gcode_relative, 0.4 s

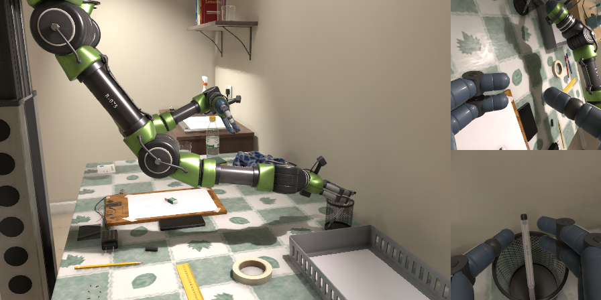R 837 -269 120, 93 -13 -35, -14 -99 0, 24, tips 0 -21 145, 12 20 146, -12 21 147. L 594 86 261, 24 -77 -60, -37 -64 67, 32, tips 0 26 129, 12 -23 130, -12 -24 130. Camera 201 -1233 552, 25 93 -26, 97 -26 0

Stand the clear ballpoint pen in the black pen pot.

T1 G91 G1 X-3.7 Y1.1 Z3.5 A0.0 B0.0 C0.0 S29.4
T2 G91 G1 X0.0 Y0.0 Z0.0 A0.0 B0.0 C0.0 S32.4
